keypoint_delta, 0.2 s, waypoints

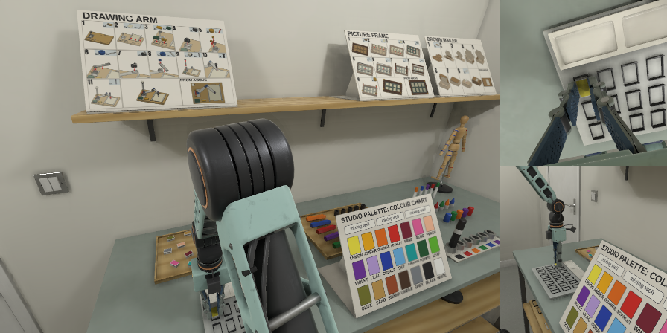R -105 631 433, -1 100 0, 94 0 33, 18. Base. Camera 667, 0 39 92, 100 0 0

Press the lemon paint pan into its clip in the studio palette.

R500499499507500503489500497 B501500500
